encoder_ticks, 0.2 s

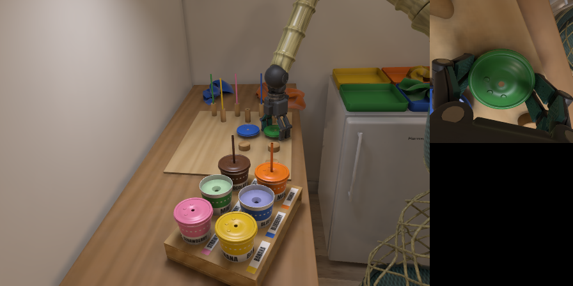R joints 131 34 15 120 -74 -35 9, 617 -299 822, 0 0 -100, -71 71 0, 93. Torso joints 635. Camera 555 854 1438, 23 -84 -49, -97 -22 -8
3539,2436,2215,3411,1203,1653,2154,93,635

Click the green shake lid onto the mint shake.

3540,2435,2216,3411,1203,1653,2154,83,635
